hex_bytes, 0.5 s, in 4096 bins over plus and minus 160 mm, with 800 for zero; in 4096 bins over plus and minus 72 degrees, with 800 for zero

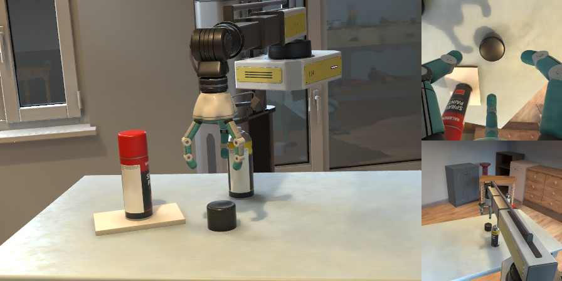R -5 340 1283, 0 100 0, -28 0 -96, 93, tips 0 -55 147, 47 27 147, -47 27 146. Camera 1299, -1 23 97, 100 6 0

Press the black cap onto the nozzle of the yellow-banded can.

800800A8A800800800572800800800800800800800800800
